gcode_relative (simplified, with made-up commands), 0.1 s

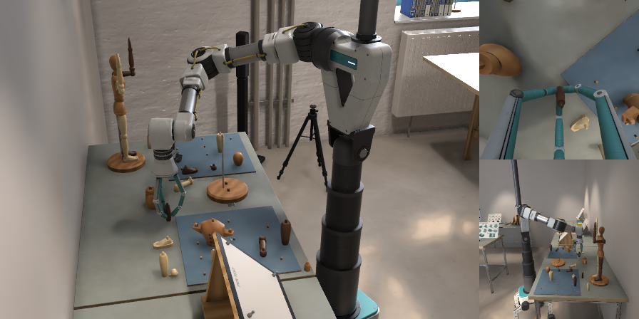R 560 -236 31, 3 7 -100, 1 100 7, 14, tips 0 -11 199, 13 7 199, -12 7 199. Base. Camera 1165 1207 1050, -46 -75 -47, -85 52 0

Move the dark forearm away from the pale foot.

G91 G1 X0.1 Y-0.4 Z-1.1 A0.0 B0.0 C0.0 S0.0
